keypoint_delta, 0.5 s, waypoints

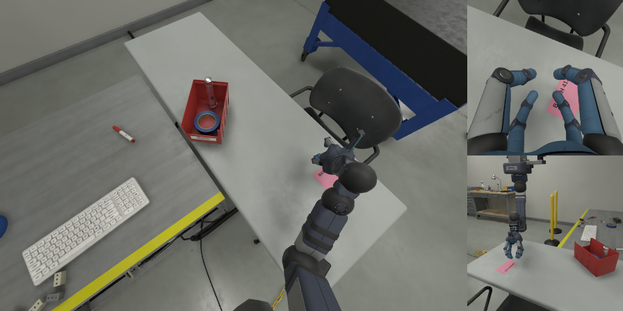R 350 574 241, 28 78 56, 33 47 -82, 45, tips 0 -31 147, 30 0 146, 0 30 146, -30 0 146. Base. Camera 1418, 0 93 38, 100 0 0

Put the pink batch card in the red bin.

R551511475521495499517498488t500500499i500500500m500500500r500500500 B500500500
